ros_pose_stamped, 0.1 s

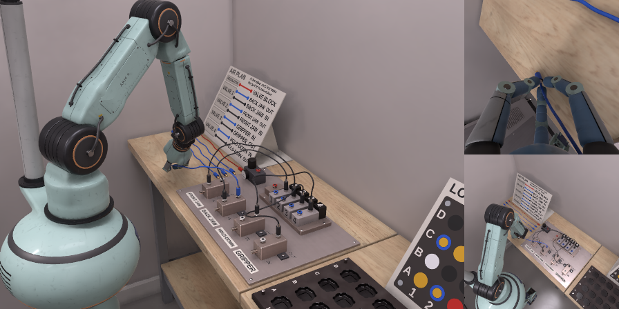R 377 256 28, 6 63 -77, -7 -77 -63, 8, tips 0 -12 146, 10 6 147, -10 6 147. Camera -279 -1015 755, 53 73 -44, 81 -59 -2
pose: {position: {x: 0.3767, y: 0.2562, z: 0.0276}, orientation: {x: -0.941, y: 0.044, z: -0.014, w: 0.337}}
gripper: {position: 0.0080}
thumb: {thumb_x: 0.0000, thumb_y: -0.0123, thumb_z: 0.1465}
index: {index_x: 0.0098, index_y: 0.0060, index_z: 0.1468}
middle: {middle_x: -0.0104, middle_y: 0.0062, middle_z: 0.1469}

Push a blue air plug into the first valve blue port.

pose: {position: {x: 0.3760, y: 0.2583, z: 0.0272}, orientation: {x: -0.934, y: 0.049, z: -0.016, w: 0.353}}
thumb: {thumb_x: 0.0000, thumb_y: -0.0125, thumb_z: 0.1469}
index: {index_x: 0.0099, index_y: 0.0062, index_z: 0.1468}
middle: {middle_x: -0.0104, middle_y: 0.0062, middle_z: 0.1468}
